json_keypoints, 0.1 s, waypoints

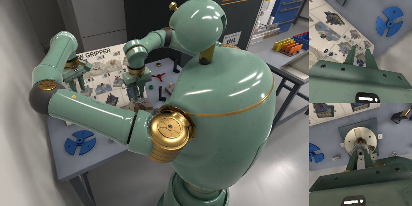R 364 3 140, 0 0 -100, -45 -89 0, 20. L 579 144 169, 0 0 -100, 0 100 0, 29. Base. Camera -62 512 685, 42 -62 -67, -83 -56 0
{"right": {"points": [363.9, 3.9, 260.4, 372.9, 21.1, 140.3, 355.2, -14.3, 140.5]}, "left": {"points": [579.8, 143.2, 289.0, 579.2, 168.1, 169.1, 579.3, 119.0, 169.0]}, "base": [0.0, 0.0, 0.000]}

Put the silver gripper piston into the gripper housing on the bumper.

{"right": {"points": [363.8, 3.0, 224.9, 368.3, 11.8, 104.9, 359.4, -6.1, 105.0]}, "left": {"points": [579.3, 143.4, 289.0, 579.2, 168.2, 169.0, 579.3, 118.6, 169.0]}, "base": [0.2, 0.0, 0.000]}
